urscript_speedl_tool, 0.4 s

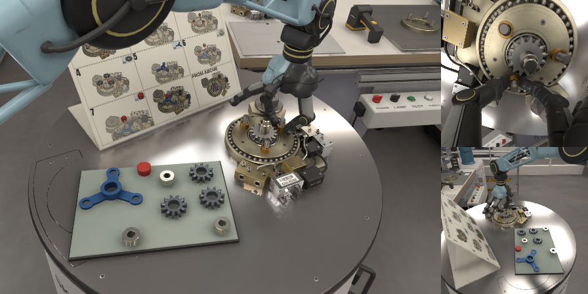R 184 537 686, 1 100 0, -76 1 65, 16, tips 0 -21 175, 30 125 156, 0 18 177, -30 126 155. Base. Camera 584, 5 67 74, 100 -7 0

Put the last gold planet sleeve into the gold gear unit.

speedl(in_tool([0.000, 0.000, -0.008, 0.00, 0.00, 0.00]), a=5)
rq_move(250)
set_thumb([0.000, -0.052, 0.022])
set_index([0.000, 0.000, 0.000])
set_middle([0.000, 0.074, 0.039])
set_ring([0.000, 0.000, 0.000])
set_base([0.000, 0.000, 0.000])
